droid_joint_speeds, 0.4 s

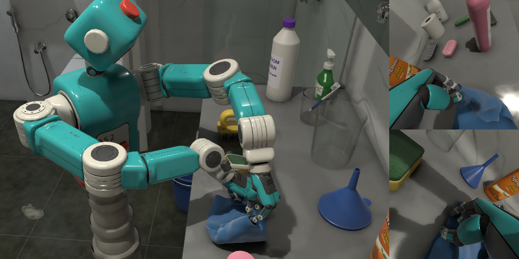R joints 95 -5 -95 71 -108 52 -135, 378 156 15, -10 11 -99, 76 65 -1, 14, tips 10 14 82, 10 48 82, 4 29 49, -6 27 43, -14 26 39. L joints 116 23 -110 61 107 -59 42, 480 71 98, -19 -27 -94, -98 0 20, 0, tips 8 -26 81, 11 -36 82, 4 -30 42, -6 -28 37, -14 -28 34. Torso joints 324. Camera 789 -336 654, -62 53 -58, 65 76 1

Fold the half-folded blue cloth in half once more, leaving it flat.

[-0.04, -0.02, -0.03, -0.03, -0.03, -0.04, 0.00, 0.72, 0.000, -0.006, 0.000, 0.000, 0.005, 0.002, 0.000, 0.000, 0.000, 0.000, 0.000, 0.000, 0.000, 0.000, 0.003, 0.00, 0.00, 0.00, -0.01, 0.00, 0.00, -0.01, 1.00, 0.000, 0.000, 0.000, 0.000, 0.000, 0.000, 0.000, 0.000, 0.000, 0.000, 0.000, 0.000, 0.000, 0.000, 0.000, 0.000]
